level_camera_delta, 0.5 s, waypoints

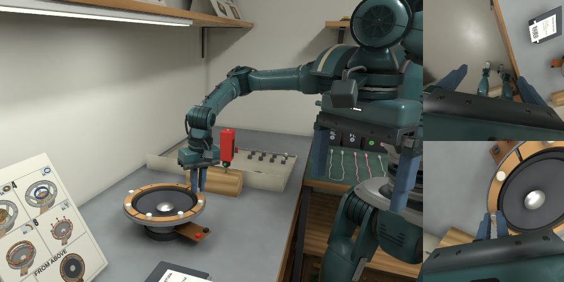R -32 413 858, -4 100 5, -87 -2 -49, 13. L 201 188 413, 0 100 0, -55 0 83, 110. Base. Camera 524, 1 30 95, 100 -2 0

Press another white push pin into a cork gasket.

R500500500500500500515 L500500500 B500500500
